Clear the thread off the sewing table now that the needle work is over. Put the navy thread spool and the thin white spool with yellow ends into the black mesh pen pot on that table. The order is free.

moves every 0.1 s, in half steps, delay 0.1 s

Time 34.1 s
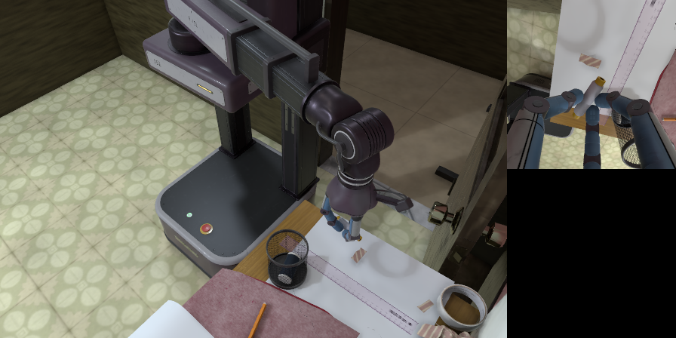C547 R535667366500600500419500441014t500480647i510507645m491507646e522605388

R486496497478504493500
R482494495469508487500
R478488496463508484500
R474482494459510482500
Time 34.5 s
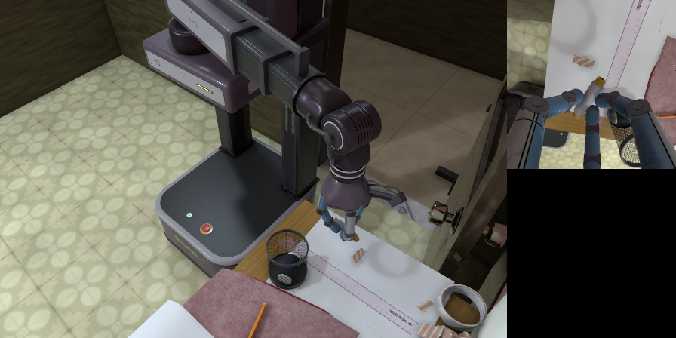C547 R533666365504599488418497443014t500480647i510507645m491507646e518605393

R474474494456510481500
R473468492455510480500
R473462492455508480500
R471456493455508477500
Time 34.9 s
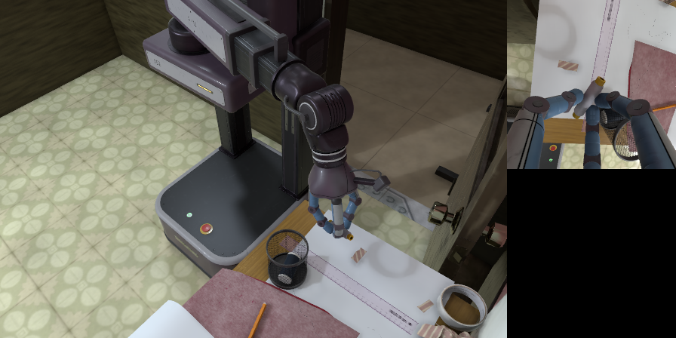C547 R530663364513593466414493449014t500480647i510507645m491507646e510605405

R471450493455508477500
R468446492457510476500
R465444487460512476500
R453454481470514477500
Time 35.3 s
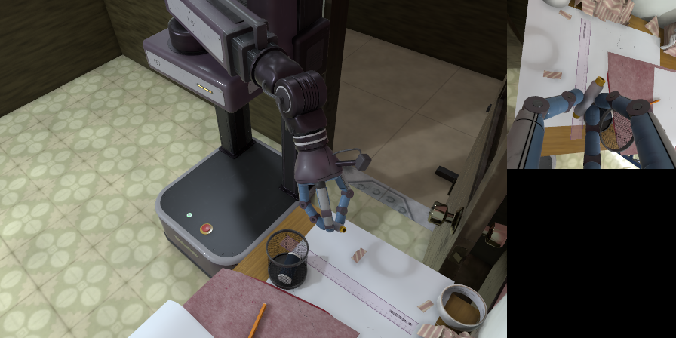C547 R526656362520582447412492454014t500480647i510507645m491507646e501605416

R446468474483516478500
R448482473493516483500
R458492478499514488500
R474498486
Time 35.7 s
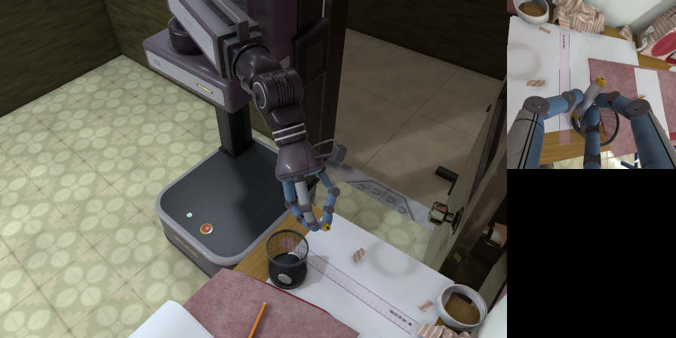C547 R518650358525572435407498463014t500480647i510507645m491507646e492605420

hold
R493500497
hold
hold
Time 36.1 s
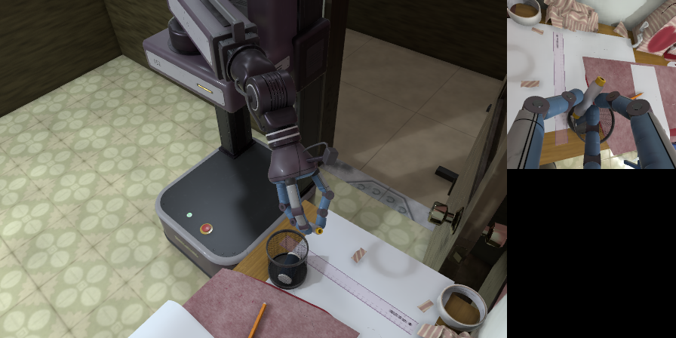C547 R515650357524572435406500465014t500480647i510507645m491507646e490605419

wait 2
Rt500505497i500497499m501497498
R497500499
R493504500503500501500
R483510497508500502500
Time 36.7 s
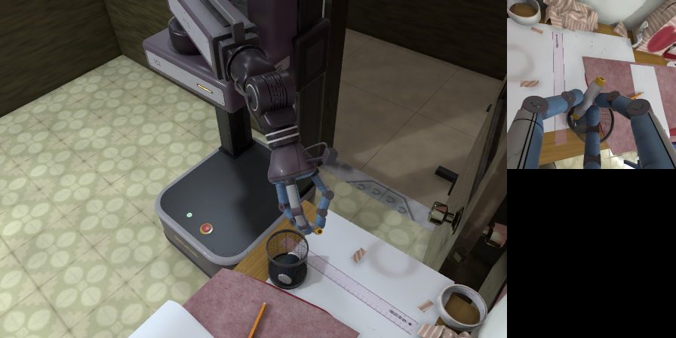C547 R515650357524572435406500465014t500480646i510507645m491507645e490605419

R476520492515500504500
R468528488519500507500
R466534485526500509500
R466536485528500510500
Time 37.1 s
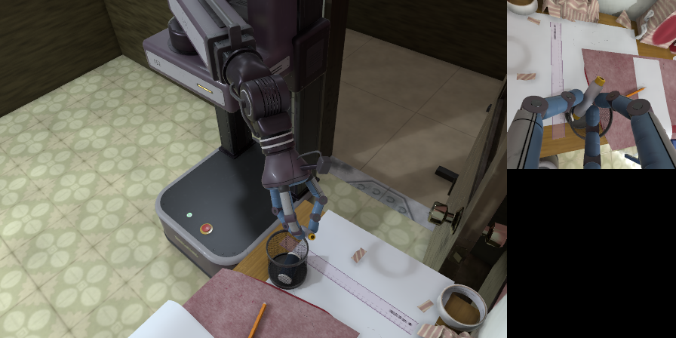C547 R511653356522577440406500465014t500480646i510507645m491507645e488605416

R472536487528500510500
R480530492527500511500
R488524493523500509500
R492518496517500508500
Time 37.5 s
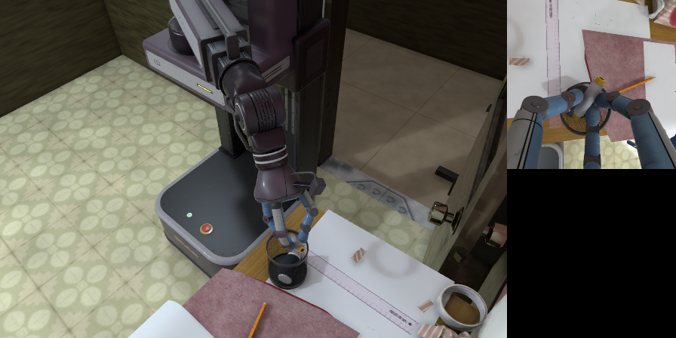C547 R507658354518586452406500465014t500480646i510507645m491507645e487605408

R498512497512500504500
R499508498
R500504500506500501500
hold
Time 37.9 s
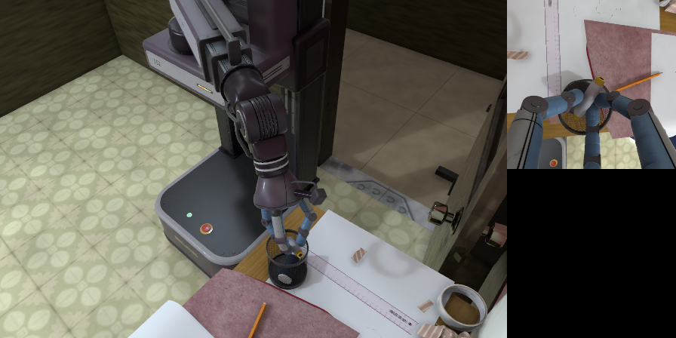C547 R507660354516589458406501465014t500480646i510507645m491507645e488605403

hold
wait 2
Rt500504499i500499500m500498500
Rt500501500i504501501m496501501
Rt500498500i508503501m491504501
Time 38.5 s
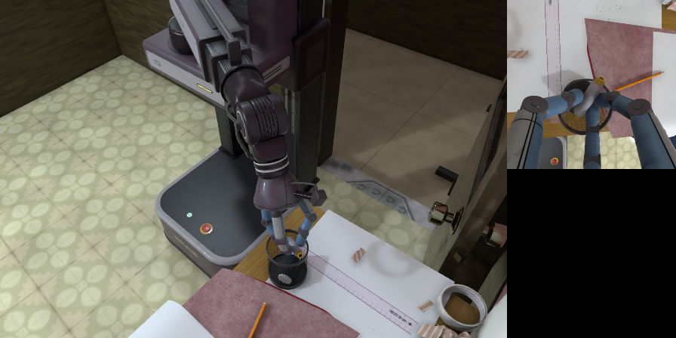C547 R506661354516590459406501465014t500480646i510507645m491507645e488605403

Rt500498500i509504502m489504502
Rt500498500i508504501m491504501
Ri504502501m495502501
Ri502501500m498501500
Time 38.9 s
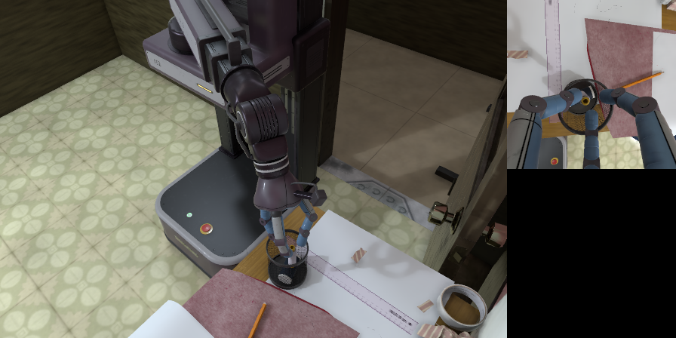C547 R506661354516590459406501465028t500477647i518511647m481511647e488605403

hold
hold
hold
hold
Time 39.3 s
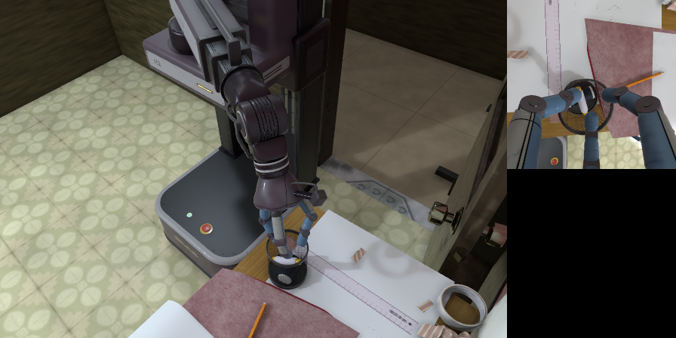C547 R506661354516590459406501465031t500477647i520512647m480512647e488605403

hold
hold
hold
hold
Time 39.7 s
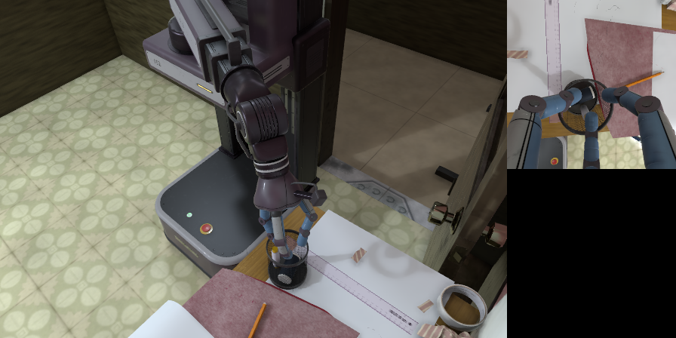C547 R506661354516590459406501465031t500477647i520512647m480512647e488605403

hold
hold
hold
hold
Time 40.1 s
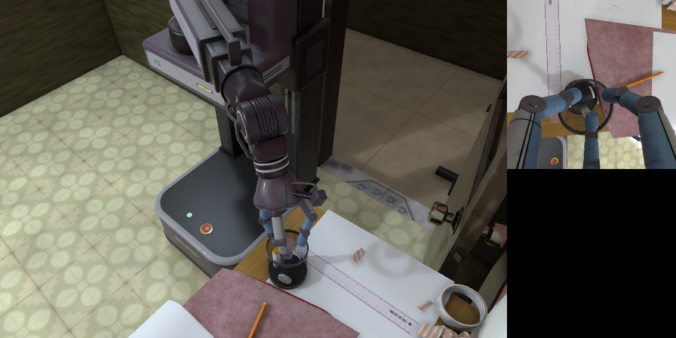C547 R506661354516590459406501465031t500477647i520512647m480512647e488605403

R500492500e501492502
R500476500e501476502
R500454500e501460504
R500438500e499446506
R500428500e497438507
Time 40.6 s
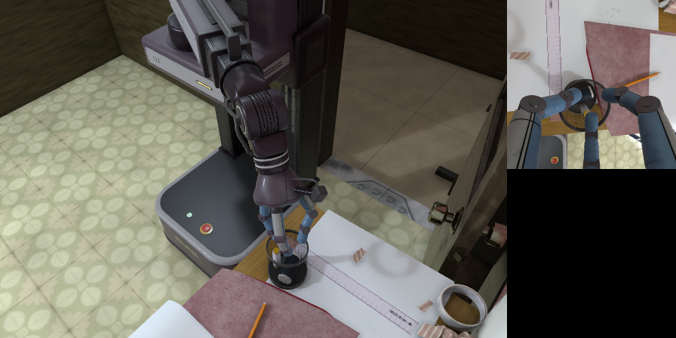C547 R507657354516590459406501465031t500477647i520512647m480512647e488603403

R500430500e501436504
R500442500e502440499
R500460500501500502500e502460499
hold
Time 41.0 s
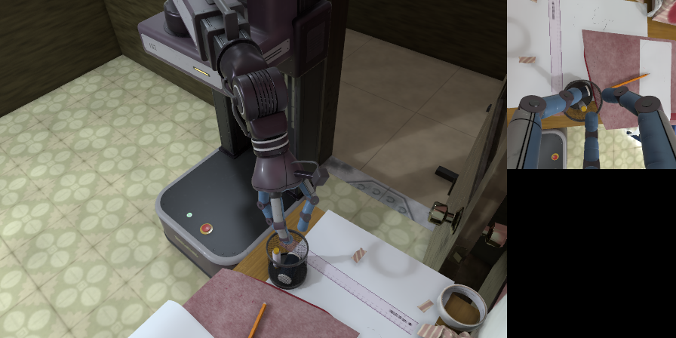C547 R507647354516590459406501465031t500477647i520512647m480512647e488593403

hold
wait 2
R505498504498498497500t500495500i504502500m496502500
R514494507494496494500t500489500i509505500m491505500
R529486514489494491500t500485500i513508500m487508500
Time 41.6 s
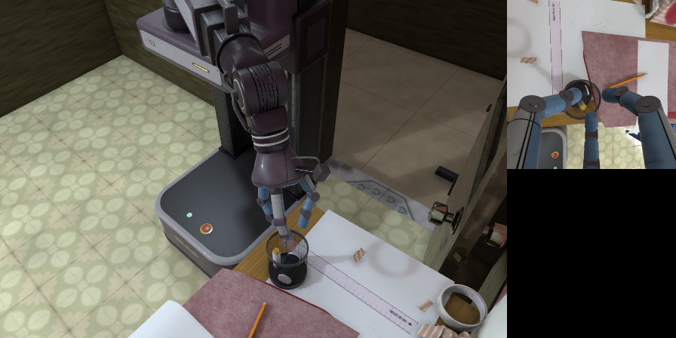C547 R507646354516590459406500465032t500476647i521512647m479512647e488590403

R545480520484490487500t500483500i516509500m485509500
R564470527477486484500t500482500i516509500m484509500
R580464533473482482500t500482500i516509500m484509500
R590470536477482487500
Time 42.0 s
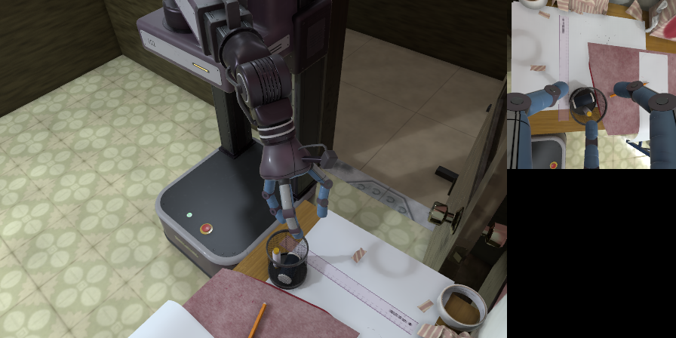C547 R513643356523585453408503461070t500456647i537521647m463521647e489590408

R586480534484484494500
R571490527490488500500
R552496520495490503500
R531498513497494502500
